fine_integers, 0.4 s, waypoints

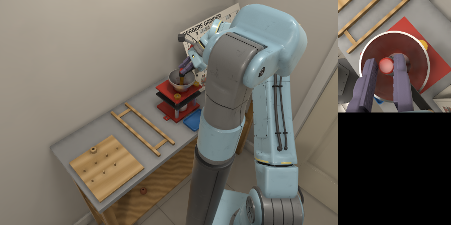R 575 335 1035, -31 64 -70, 90 44 0, 22. Base. Camera -264 200 1705, 65 15 -74, 22 -98 0
57534,33523,103456,-12822,-20476,-5358,2156,0,0,0

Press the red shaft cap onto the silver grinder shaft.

57487,33608,103452,-12854,-20516,-5322,3362,2,0,3
